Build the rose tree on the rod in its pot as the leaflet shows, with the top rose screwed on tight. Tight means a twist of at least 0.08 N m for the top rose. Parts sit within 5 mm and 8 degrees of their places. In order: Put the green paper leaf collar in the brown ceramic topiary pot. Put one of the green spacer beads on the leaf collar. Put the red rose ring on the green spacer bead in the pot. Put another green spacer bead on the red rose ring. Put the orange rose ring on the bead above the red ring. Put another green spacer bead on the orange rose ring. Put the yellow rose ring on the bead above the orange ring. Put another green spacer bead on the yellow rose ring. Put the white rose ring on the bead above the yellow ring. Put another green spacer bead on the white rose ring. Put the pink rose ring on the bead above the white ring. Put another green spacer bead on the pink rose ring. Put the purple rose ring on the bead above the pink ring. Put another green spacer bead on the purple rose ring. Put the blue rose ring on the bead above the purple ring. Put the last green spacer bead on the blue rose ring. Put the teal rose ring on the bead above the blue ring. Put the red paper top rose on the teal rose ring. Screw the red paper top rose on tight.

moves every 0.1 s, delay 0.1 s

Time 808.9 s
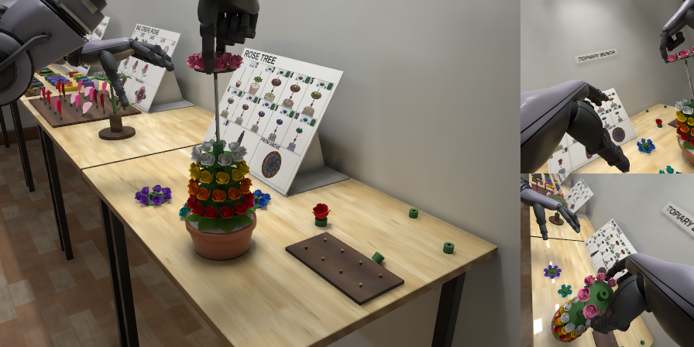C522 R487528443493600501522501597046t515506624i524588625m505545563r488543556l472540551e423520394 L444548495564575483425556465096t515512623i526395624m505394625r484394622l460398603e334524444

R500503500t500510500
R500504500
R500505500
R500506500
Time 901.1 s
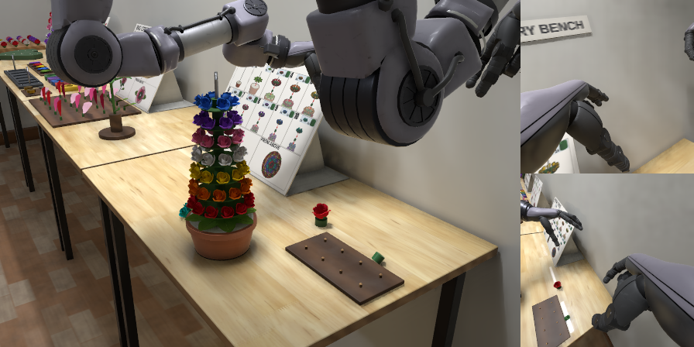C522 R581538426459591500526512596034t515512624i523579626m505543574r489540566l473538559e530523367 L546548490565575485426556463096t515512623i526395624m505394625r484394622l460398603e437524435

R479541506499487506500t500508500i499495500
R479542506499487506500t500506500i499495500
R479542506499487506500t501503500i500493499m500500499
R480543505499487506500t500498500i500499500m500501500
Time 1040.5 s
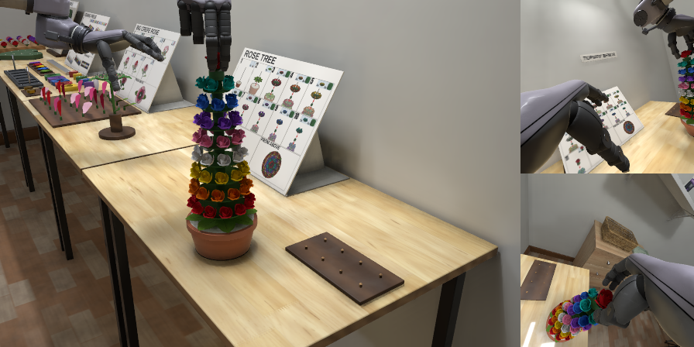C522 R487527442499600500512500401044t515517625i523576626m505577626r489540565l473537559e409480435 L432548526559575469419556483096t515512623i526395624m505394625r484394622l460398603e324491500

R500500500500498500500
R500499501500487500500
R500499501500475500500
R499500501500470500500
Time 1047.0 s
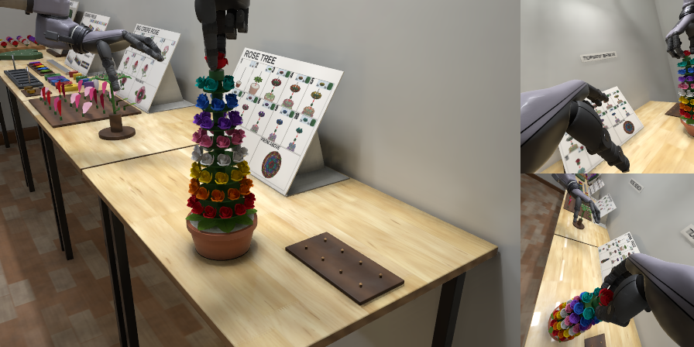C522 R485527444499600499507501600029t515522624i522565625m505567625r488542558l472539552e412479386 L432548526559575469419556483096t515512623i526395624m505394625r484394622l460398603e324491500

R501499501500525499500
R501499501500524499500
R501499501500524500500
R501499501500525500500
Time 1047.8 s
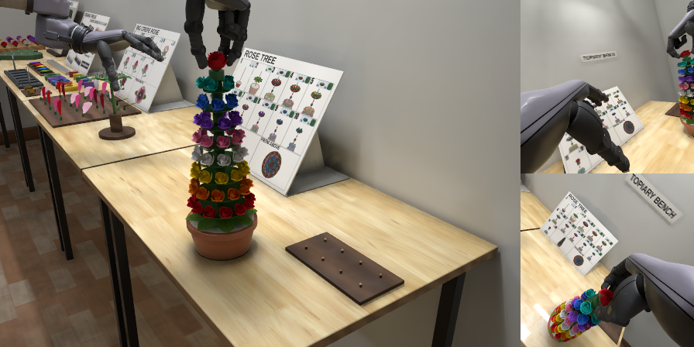C522 R486527444499600500574501567030t515522624i522565625m505567625r488542558l472539552e397487391 L432548526559575469419556483096t515512623i526395624m505394625r484394622l460398603e324491500

R501500500499525499500
R501500499499525499500
R501499499499525500500
R501499499499524500500
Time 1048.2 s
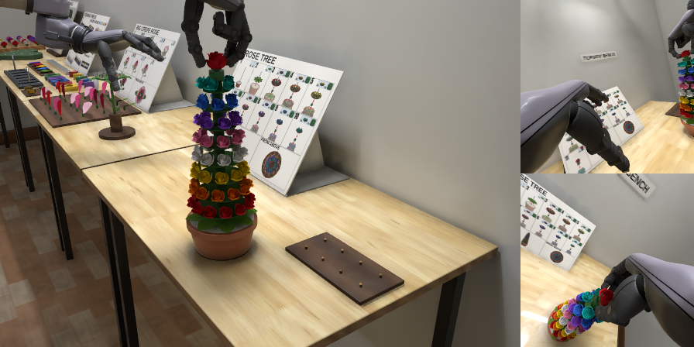C522 R486527444499600500594501534030t515522624i522565625m505567625r488542558l472539552e391490401 L432548526559575469419556483096t515512623i526395624m505394625r484394622l460398603e324491500

R501499500500524500500
R500499500499525500500
R501499499499525499500
R501499499499525499500
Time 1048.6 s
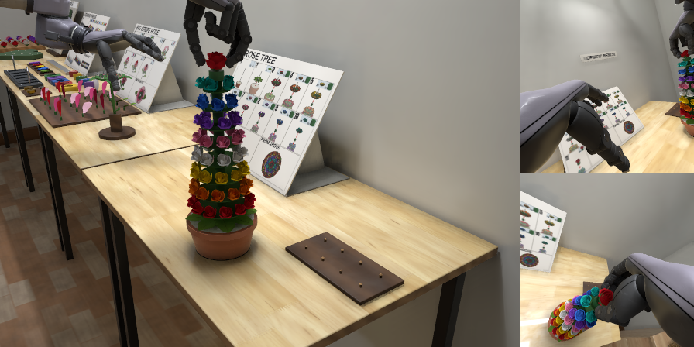C522 R486527444499600500600501497030t515522624i522565625m505567626r488542558l472539552e389490411 L432548526559575469419556483096t515512623i526395624m505394625r484394622l460398603e324491500

R501499499499524500500
R501499500499525500500
R500499499499525500500
R500499499500524500500
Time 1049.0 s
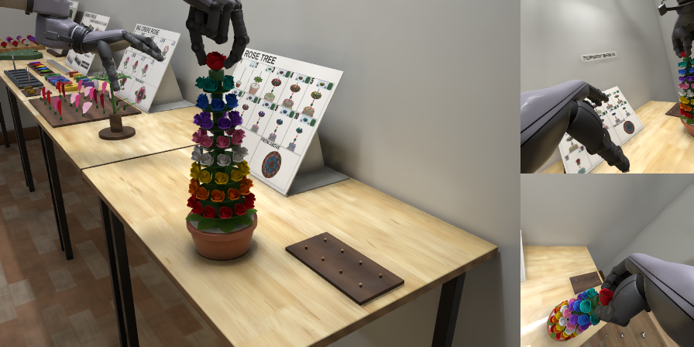C522 R486527444499600500589500455030t515522624i522565625m505567626r488542558l472539552e391489420 L432548526559575469419556483096t515512623i526395624m505394625r484394622l460398603e324491500

R501499499500524500500
R501499500499525500500
R500499500499524500500
R500499499499524500500
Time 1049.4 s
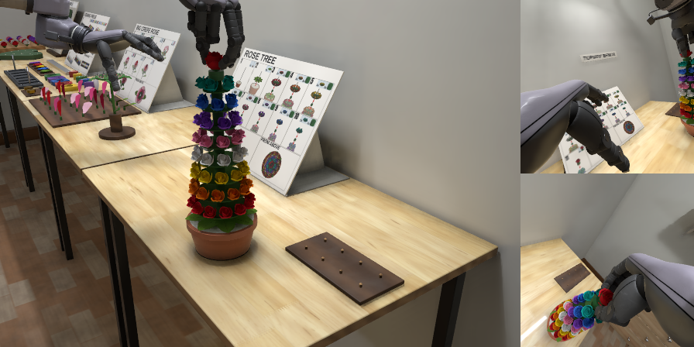C522 R487527443500600500566500425030t515522624i522565625m505567626r488542558l472539552e396487427 L432548526559575469419556483096t515512623i526395624m505394625r484394622l460398603e324491500

R500499499500525500500
R501499499500525500500
R500499499499525501500
R500499499499525501500t501506499i500497499m500497499
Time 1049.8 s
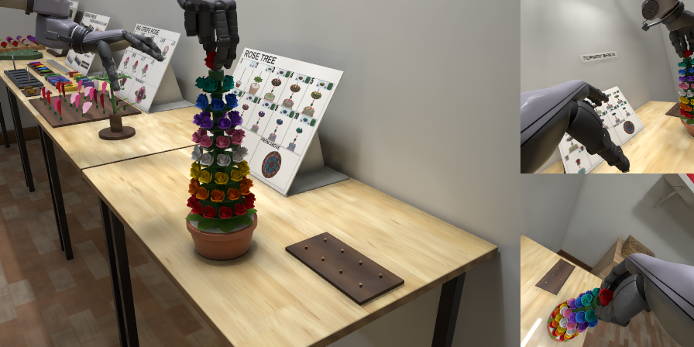C522 R487527443500600500538500408030t514522624i522565625m505567626r488542558l472539552e404483432 L432548526559575469419556483096t515512623i526395624m505394625r484394622l460398603e324491500

R499499500500523500500t501505499
R499499500500514500500r500499501l500500501
Ri500499500
hold
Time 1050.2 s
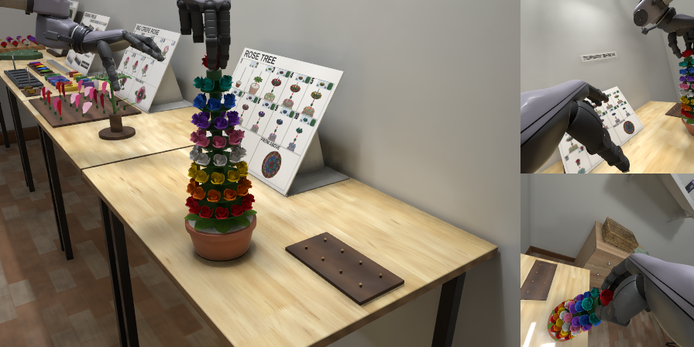C522 R486527443499600500512500401029t514523624i522564625m505568626r488542558l472539553e409480435 L432548526559575469419556483096t515512623i526395624m505394625r484394622l460398603e324491500

hold
hold
R500500499t501503500m500497499r500500501
R499499498t500501500i500499500m500499500r500500501
Rt500499500i500501500m500501500r500500499
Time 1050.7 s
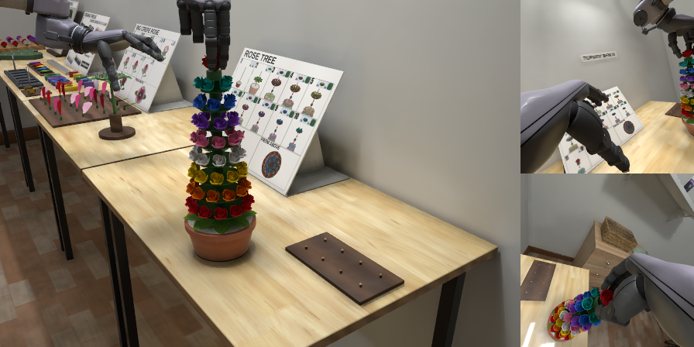C522 R486527442499600500512500401029t515523624i522565626m505569626r488541559l472539553e409480434 L432548526559575469419556483096t515512623i526395624m505394625r484394622l460398603e324491500

R499500500500498500500r500500499
R500500500500488500500t500499500i500501500m500501500
R499500500500476500500t500499500i500501500
R499500500500471500500t500497500i500503500m500503500
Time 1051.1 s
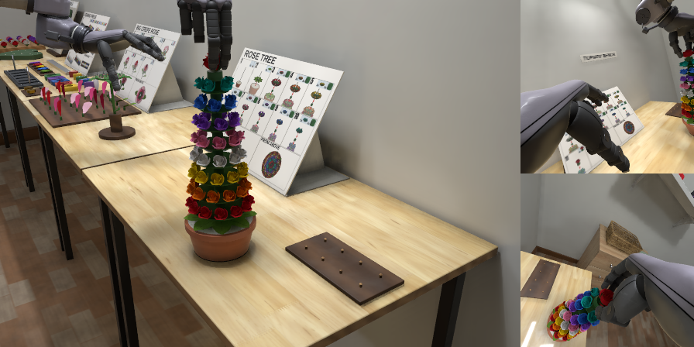C522 R486527442499600500530500405033t515521624i522567626m505570626r488541558l472539553e405482432 L432548526559575469419556483096t515512623i526395624m505394625r484394622l460398603e324491500

R500500500500470500500t500493500i501509500m500507500r500499502l500499502
R500499501500470500500t500494500i501510499m500506499r500499505l500499504
R500500501501471500500t500497500i501506499r500499506l500499504
R500500500501471500500t500501500i500502500r500500505l500499504
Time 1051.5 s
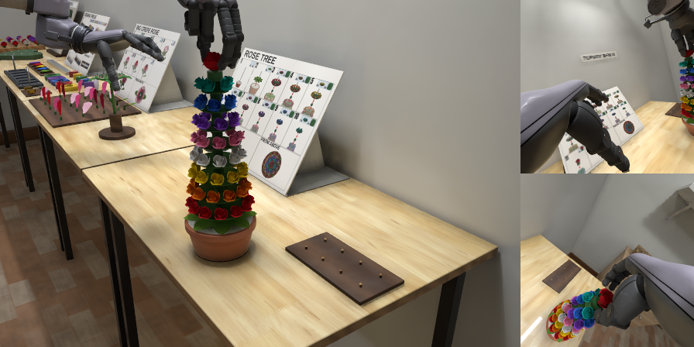C522 R486527443499600500569500428046t515515624i523577625m505577625r489540563l473538557e396487426 L432548526559575469419556483096t515512623i526395624m505394625r484394622l460398603e324491500

R499500500500470500500r500500503
R499501501500471500500
R500501501501470500500
R500500500501470500500
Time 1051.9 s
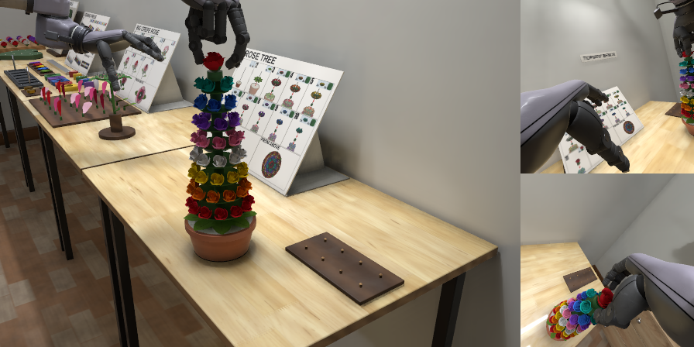C522 R486527443499600499594501466045t515517624i523577626m505577625r489540566l473538559e390490417 L432548526559575469419556483096t515512623i526395624m505394625r484394622l460398603e324491500

R499500500501470500500
R499500501501471500500
R499500501501471500500
R499500501501471500500
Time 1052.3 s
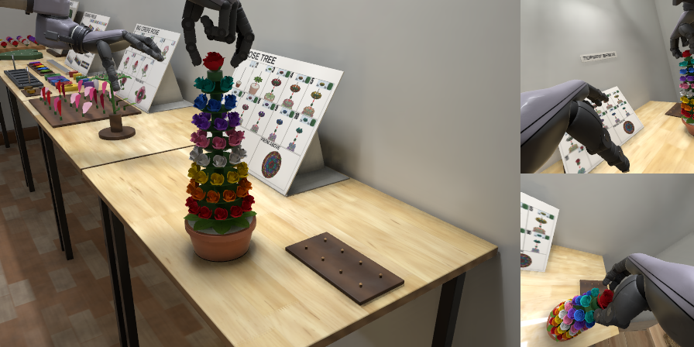C522 R486527443500600499599501516045t515517624i523577626m505577625r489540566l473538559e389490405 L432548526559575469419556483096t515512623i526395624m505394625r484394622l460398603e324491500

R499500500501471500500
R499499500501470501500
R499499500501473501500
R499500499501483501500
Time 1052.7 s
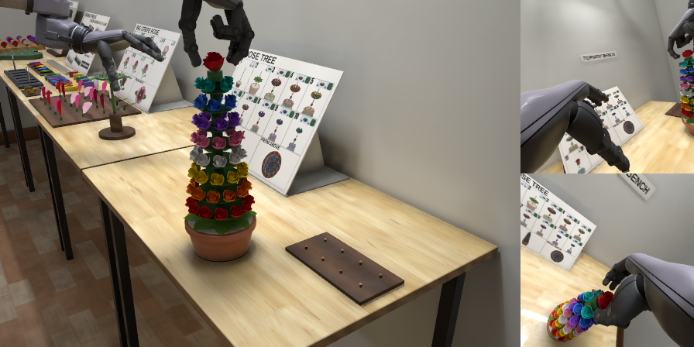C522 R485526444500600499585501553045t515517624i523577626m505577625r489540566l473538559e394488394 L432548526559575469419556483096t515512623i526395624m505394625r484394622l460398603e324491500

hold
hold
hold
R501500498t500502500i500498500m500498500
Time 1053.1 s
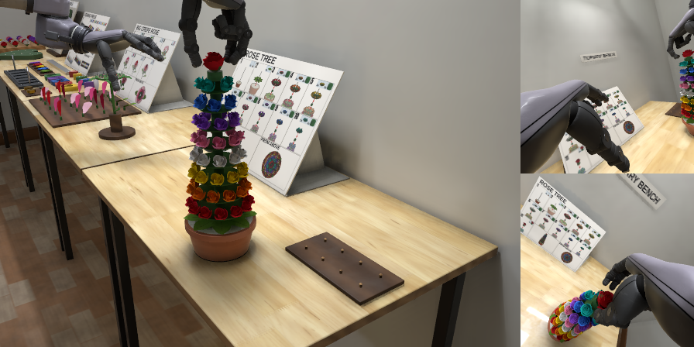C522 R485526443499600500582501557045t515517624i523577626m505577625r489540566l473538559e395487392 L432548526559575469419556483096t515512623i526395624m505394625r484394622l460398603e324491500

R502500497t500505500i499494500m500495500
hold
Rt500504500i499494500m500495500
Rt500499500i499494500m500495500
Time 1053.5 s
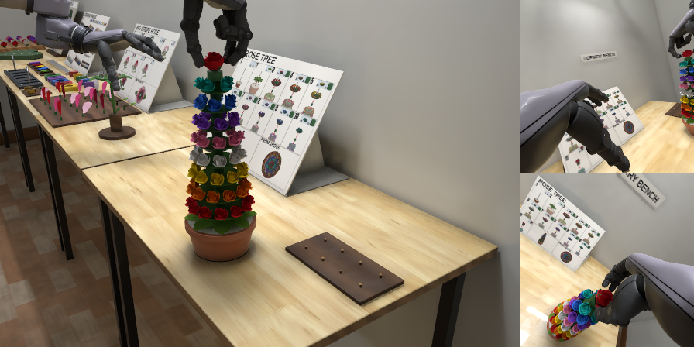C522 R485527442499600500582501557035t515520624i523570626m505571625r489540566l473538559e395487391 L432548526559575469419556483096t515512623i526395624m505394625r484394622l460398603e324491500

Ri499494500m500495500
Ri499494500m500495500
Ri500499499m500495500
R500502500m500495500
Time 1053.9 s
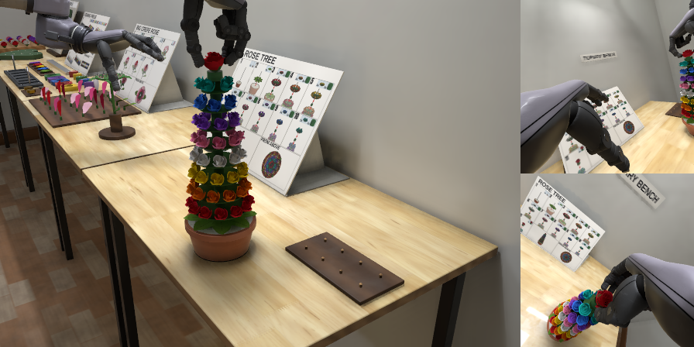C522 R486526443499600500582501557033t515519624i522566626m505566626r489540566l473538559e395487391 L432548526559575469419556483096t515512623i526395624m505394625r484394622l460398603e324491500

Rt501508499i500494499m500497499
R499503499t501516497i499490498m500495497r500500497l500500498
R499503499t501516497m500495497
Rt501516497m500494497r500500497l500500497
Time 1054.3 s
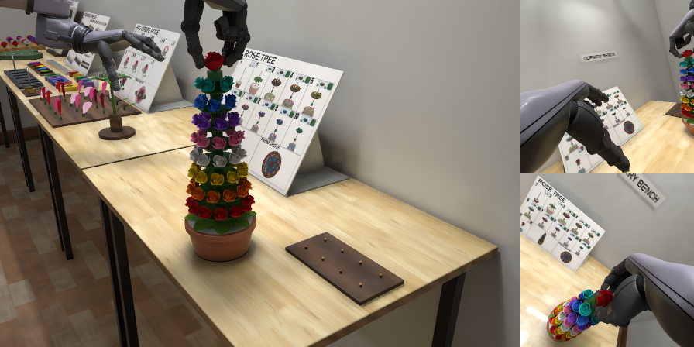C522 R486527443499600500582501557029t515521624i522565625m505565625r489540563l473538557e395487391 L432548526559575469419556483096t515512623i526395624m505394625r484394622l460398603e324491500

Rt501517496i499490497m500493497r500500497
Rt501519496i499489497m500492497l500500498
Rr500500497l500500498
Rr500501497l500500498
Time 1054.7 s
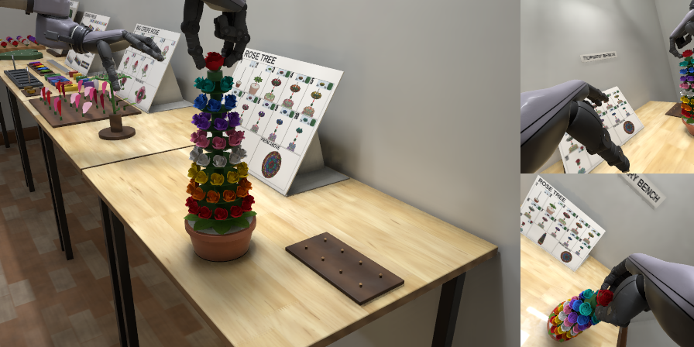C522 R486527443499600500582501557028t515522624i522564625m505565625r489540560l473538555e395487391 L432548526559575469419556483096t515512623i526395624m505394625r484394622l460398603e324491500

R500502500l500501498
R500503501
R500503501500505500500r500501498l500501498
R501501500500509499500t501520495i499488496m500491497l500501498
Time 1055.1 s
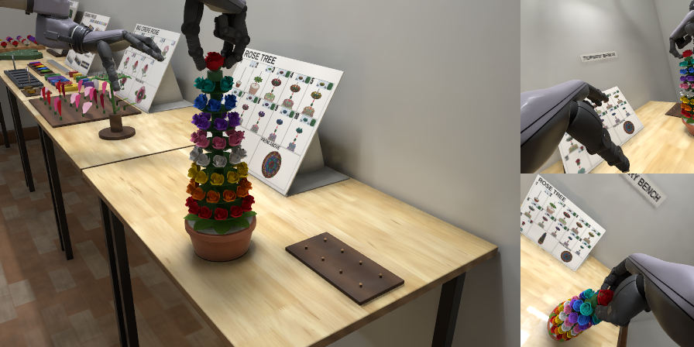C522 R486528443499600500585501553026t514523624i522562625m505564624r488542557l473539552e394488392 L432548526559575469419556483096t515512623i526395624m505394625r484394622l460398603e324491500

R501500500499510499500
R500500499499511500500
R500500499500511500500t504520495i499490497r500501499l500501499
R501500499500511500500
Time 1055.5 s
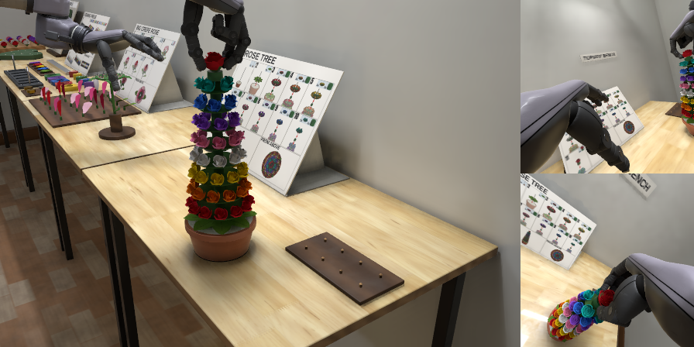C522 R486528443499600500592501538025t512523624i522562625m505564624r488543556l472540551e392489396 L432548526559575469419556483096t515512623i526395624m505394625r484394622l460398603e324491500

R501500499500511500500
R501500500499511500500
R500499500499511500500t506519496i499489497m500491497
R500499500500511500500
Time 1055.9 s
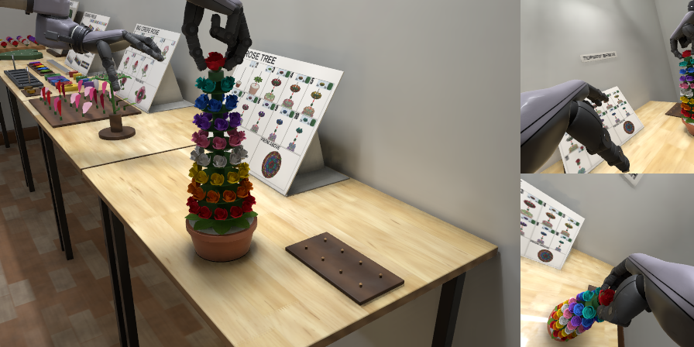C522 R486528443499600500597501524024t512524624i522562625m505564625r488543556l472540551e390490401 L432548526559575469419556483096t515512623i526395624m505394625r484394622l460398603e324491500

R500499500500507500500
hold
hold
hold
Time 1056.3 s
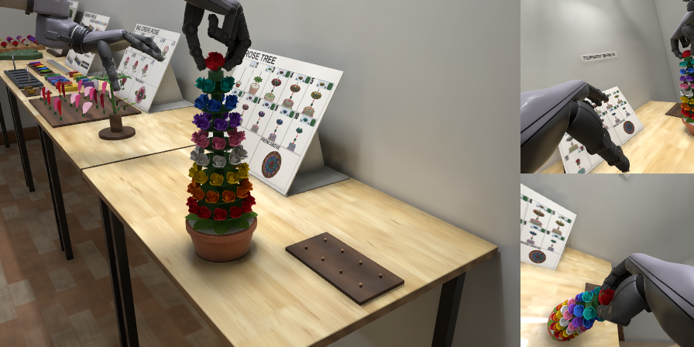C522 R486528443499600500598501519024t513524624i522562625m505564625r488543556l472540551e390490402 L432548526559575469419556483096t515512623i526395624m505394625r484394622l460398603e324491500

hold
hold
hold
Rt506519495i499489496
hold
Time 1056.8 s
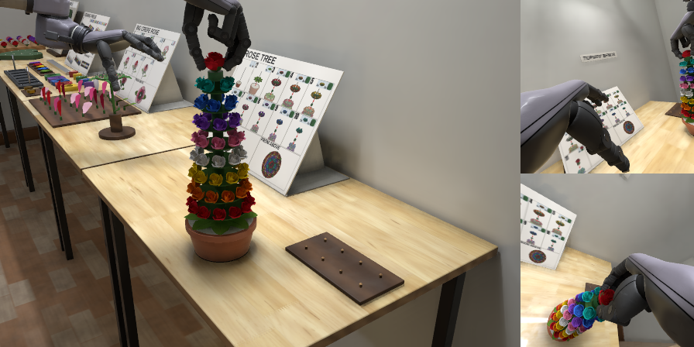C522 R486528443499600500598501519024t514524624i522562625m505564625r488543556l472540551e390490402 L432548526559575469419556483096t515512623i526395624m505394625r484394622l460398603e324491500

hold
hold
hold
hold
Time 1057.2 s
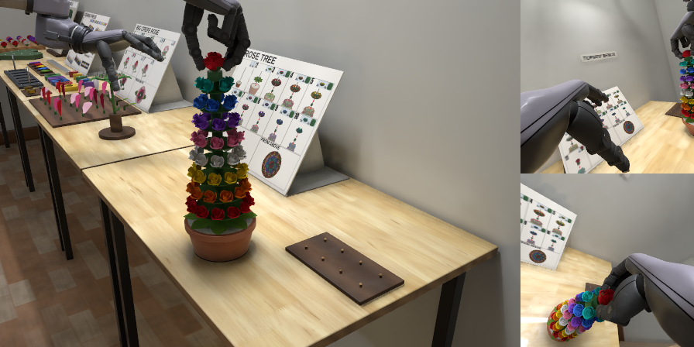C522 R486528443499600500598501519024t515524624i522562625m505563625r488543556l472540551e390490402 L432548526559575469419556483096t515512623i526395624m505394625r484394622l460398603e324491500

hold
hold
hold
hold
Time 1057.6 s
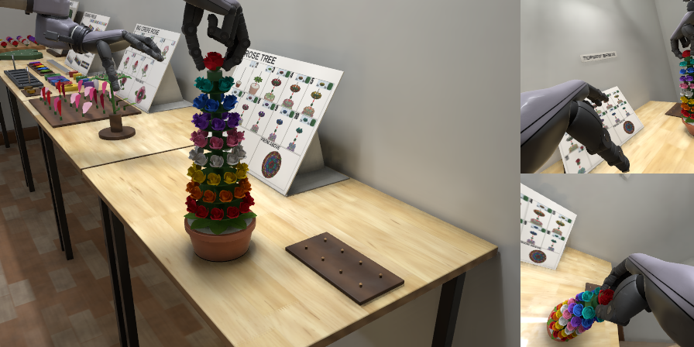C522 R486528443499600500598501519024t515524624i522562625m505563625r488543556l472540551e390490402 L432548526559575469419556483096t515512623i526395624m505394625r484394622l460398603e324491500

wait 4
Rm500493498
hold
hold
Rt503515496i499491497m500494498
Rt501506499i500496499m500498499
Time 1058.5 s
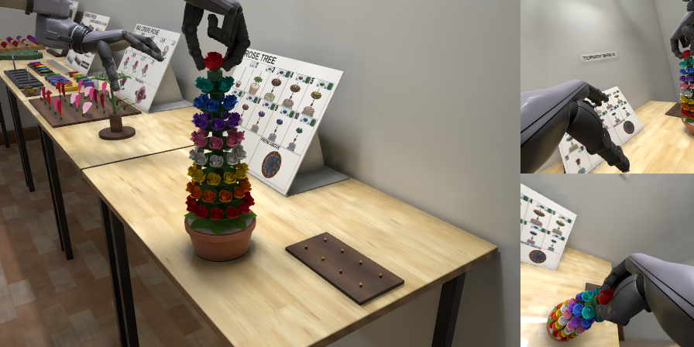C522 R486528443499600500598501519025t515523624i522562625m505563625r488543556l472540551e390490402 L432548526559575469419556483096t515512623i526395624m505394625r484394622l460398603e324491500

Rt500499500i500501500m500501500
hold
Ri500501500m500501500
Rt500500499i500501500m500501500
Rt500498500i500502500m500503500
Rt500495500i501508500m500508500r500499502l500499502
Rt500494500i501510500m500509500r500498506l501498505
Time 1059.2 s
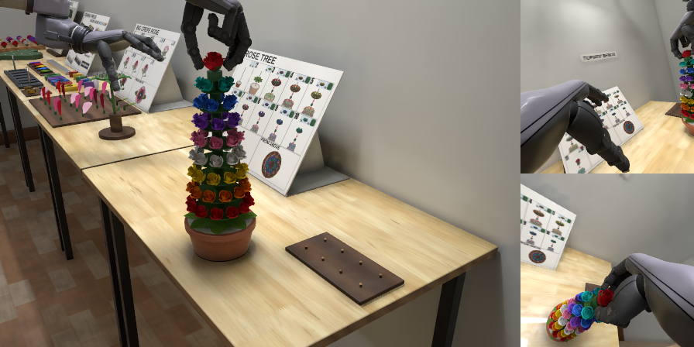C522 R486528443499600500598501518036t515518624i522569626m505570625r488542557l472539552e390490402 L432548526559575469419556483096t515512623i526395624m505394625r484394622l460398603e324491500

Rt500496500r500497507l501498506
Rt500499500r500498506l500499505
Rt500502500r500499505l500500504
Rt500504500r500500503
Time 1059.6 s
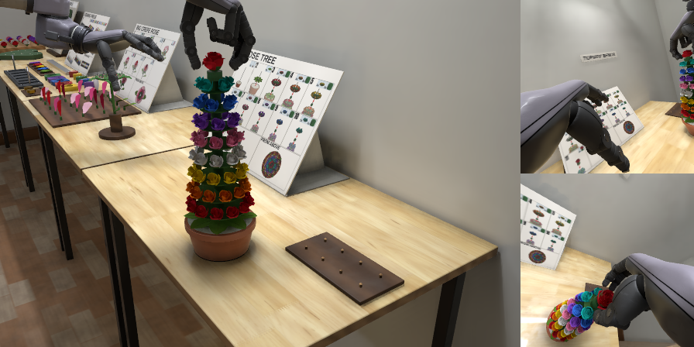C522 R486528443499600500598501518044t515516624i523574626m505574625r489540564l473538558e390490402 L432548526559575469419556483096t515512623i526395624m505394625r484394622l460398603e324491500

Rl500500502
hold
R500498500r500500501
R500495500
R500494500
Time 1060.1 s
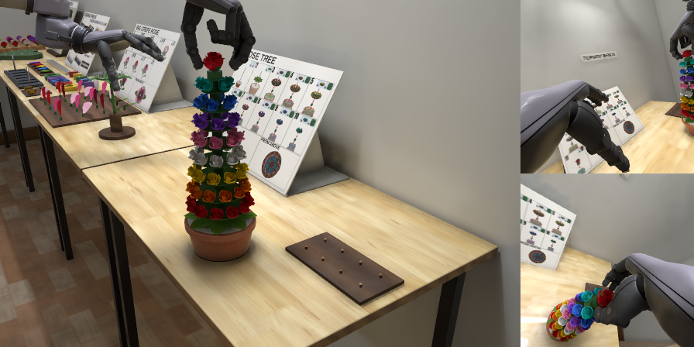C522 R486527443499600500598501518041t515519624i523574626m505575625r489540566l473538560e390490402 L432548526559575469419556483096t515512623i526395624m505394625r484394622l460398603e324491500

R500494499
R500496499
hold
hold
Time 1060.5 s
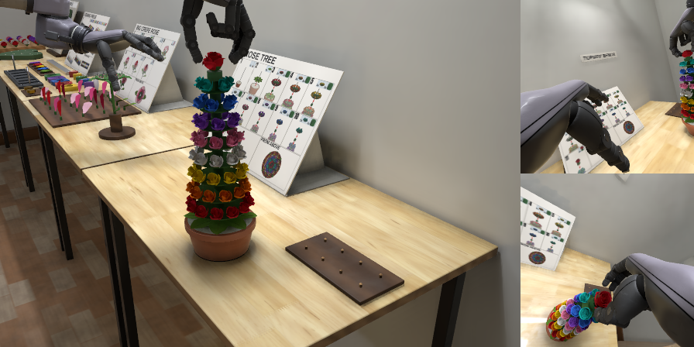C522 R486525442499600500598501518041t515519624i523574626m505575625r489540566l473538560e390490402 L432548526559575469419556483096t515512623i526395624m505394625r484394622l460398603e324491500

Rt500503500i500496500m500497500
Rt500505500i499495500m500495500
Rt500501500i499495500m500495500
Rt500499500i499494500m500495500
Ri499494500m500495500
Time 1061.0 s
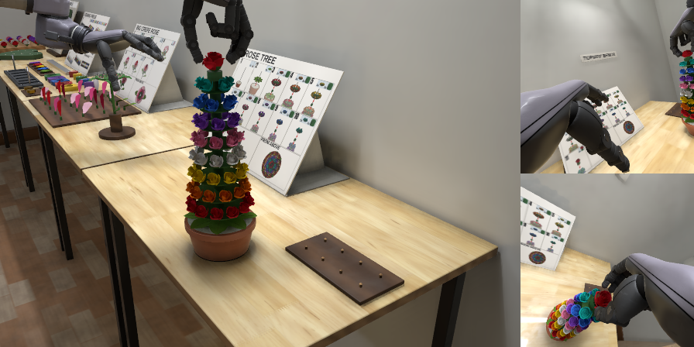C522 R486525442499600500598501518034t515519624i522568626m505569625r489540566l473538560e390490402 L432548526559575469419556483096t515512623i526395624m505394625r484394622l460398603e324491500

Ri499494500m500495500
Ri500499500m500495500
Rt500504499i500497499m500499499
Rt501512498i499494498m500496498r500500498l500500498
Rt501516497i499491497m500494497r500500497
Rl500500497
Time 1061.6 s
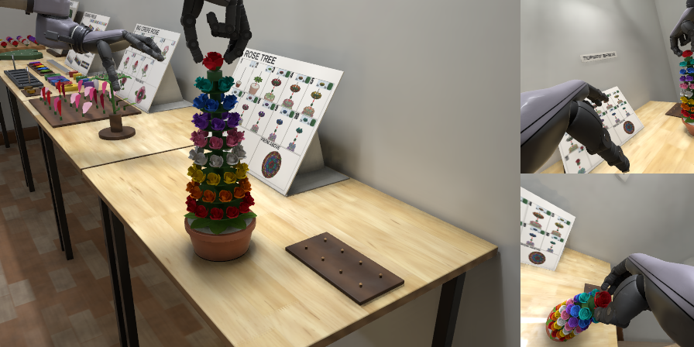C522 R486525442499600500598501518030t515520624i522565626m505565625r489540565l473538558e390490402 L432548526559575469419556483096t515512623i526395624m505394625r484394622l460398603e324491500

Ri499491498m500493498r500500497
Rr500500497l500500498
Rl500500498
Rr500500497l500500498
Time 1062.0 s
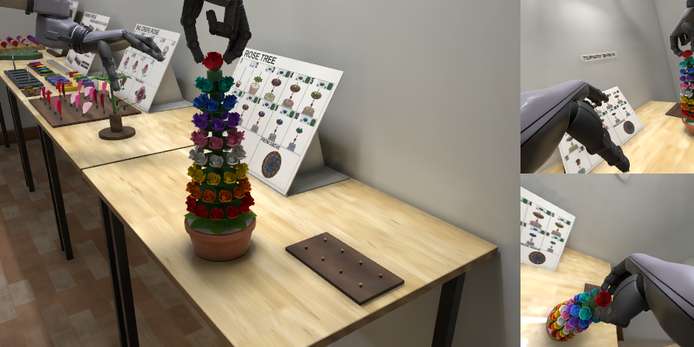C522 R486525442499600500598501518029t515521624i522565626m505565625r489540561l473538555e390490402 L432548526559575469419556483096t515512623i526395624m505394625r484394622l460398603e324491500

R500501500
R500502500r500501497l500501498
R500503499
Rt501517497i499490497m500493497r500501498l500501498
Rt501519496r500501498l500501498
Rt501521495i499489496m500492496r500501499
Rm500492497r500502499l500501499
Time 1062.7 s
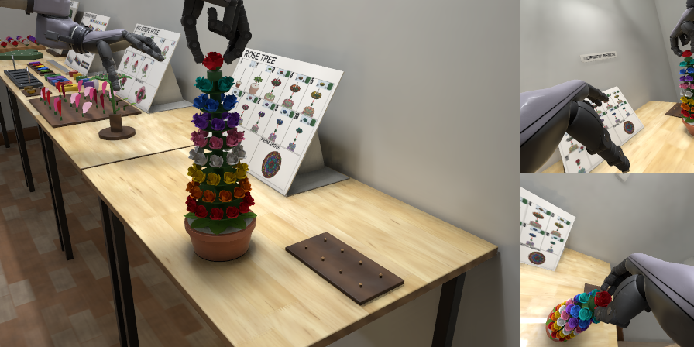C522 R486526442499600500598501518029t515520624i522564625m505564625r488542556l472540551e390490402 L432548526559575469419556483096t515512623i526395624m505394625r484394622l460398603e324491500

Ri499489497
R499503499500502500500
R500503500500505500500
R500503500499508500500
R499503500499509500500
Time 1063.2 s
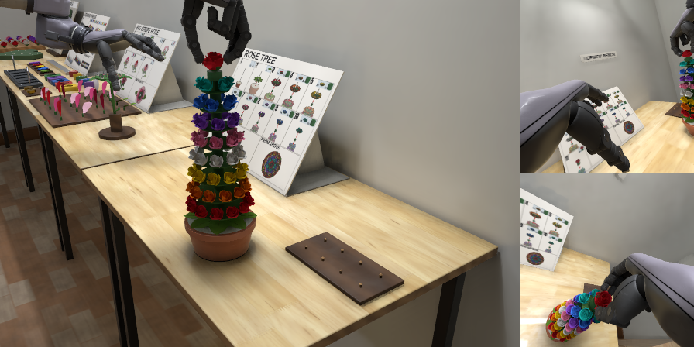C522 R486526443500600500599501511029t513520624i522564626m505564625r488543556l472540551e390490404 L432548526559575469419556483096t515512623i526395624m505394625r484394622l460398603e324491500

R499503499500509500500
R500503499500509500500t505521496
R500503499500510500500
R499503499500510500500t507521496
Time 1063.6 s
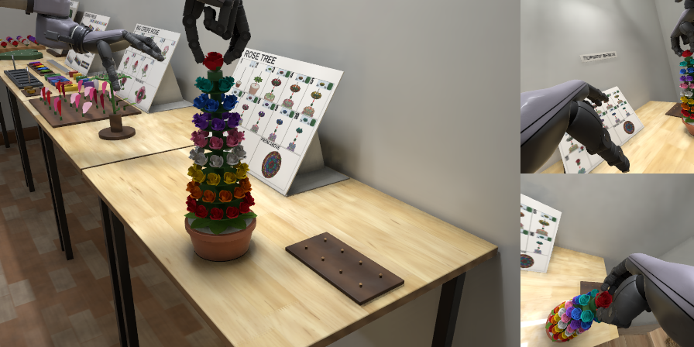C522 R486526443500600500600500498028t512520624i522563625m505564625r488543556l472540551e389490408 L432548526559575469419556483096t515512623i526395624m505394625r484394622l460398603e324491500

R499503499499508500500
hold
R499503499
Rt508522495
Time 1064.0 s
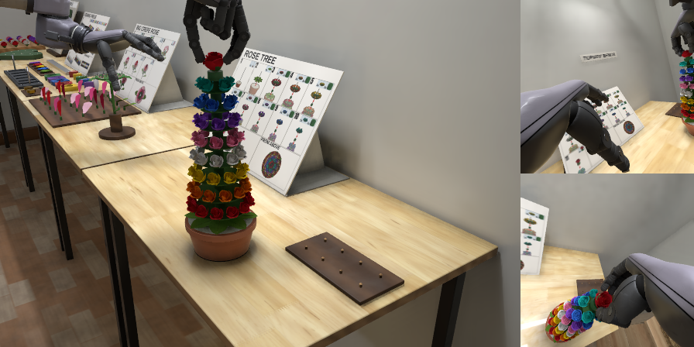C522 R486526443500600500600500491028t512520624i522563626m505564625r488543556l472540551e389490410 L432548526559575469419556483096t515512623i526395624m505394625r484394622l460398603e324491500

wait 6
Rt509522495
hold
hold
hold
hold
R499502499t506514497i499493498m500495498
R499501499500501501500t501503500i500498500m500499500
Rt500499500i500501500m500501500
R499500499
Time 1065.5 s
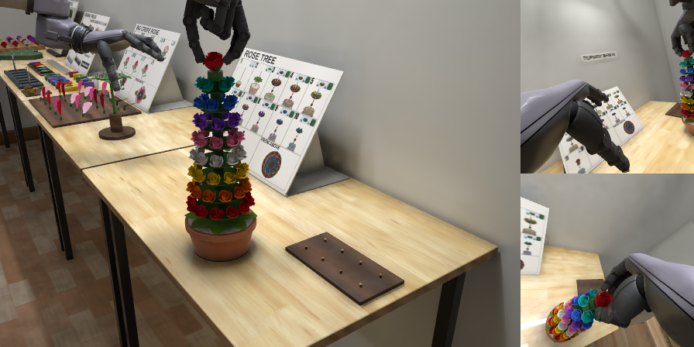C522 R486525442499600500600501492030t514519624i522564626m505565625r488543556l472540551e389490410 L432548526559575469419556483096t515512623i526395624m505394625r484394622l460398603e324491500

R499496499t500499500i500501500m500501500
R500491500
R501484500t500496500i500502500m500503500
R499479500t501494500i501508499m500510500r500498504l500499503
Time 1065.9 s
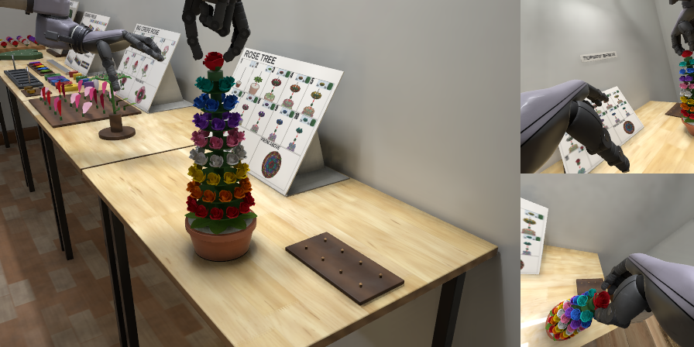C522 R486522442499600499600501491034t514518624i522566626m505567625r488543556l472540551e390490410 L432548526559575469419556483096t515512623i526395624m505394625r484394622l460398603e324491500

R496476498t501492500i501513499m500513500r500497506l501498505
R493475495t501491500i501514500m500513500r500497507l501498506
R486477489t500490500i501513500m500512500r500499506
R478480483t500490500i501512500m500511500r500500504l500500503
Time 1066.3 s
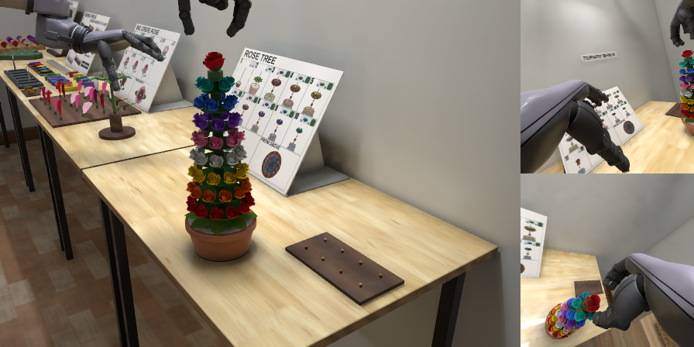C522 R484512441499600500600500491057t515509624i524581626m505581625r489540562l473538557e390490408 L432548526559575469419556483096t515512623i526395624m505394625r484394622l460398603e324491500

R471485479t500489500i501511500m500511500l500500502
R468489478t500489500i501511500m500511500r500500501
R469494478t501489499i501510500m500511500r500500501
R471496479t501491499i501510500m500511500
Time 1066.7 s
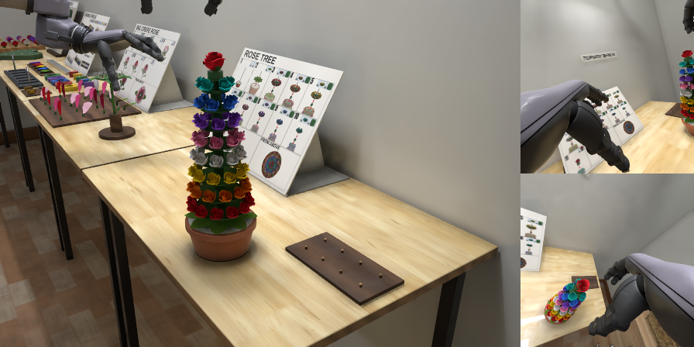C522 R471506431500600500600500491086t514495625i525595626m505595626r489540565l473538559e380490396 L432548526559575469419556483096t515512623i526395624m505394625r484394622l460398603e324491500

R473498482i501508499m500510500
R476500484
R486500491
Ri500501500
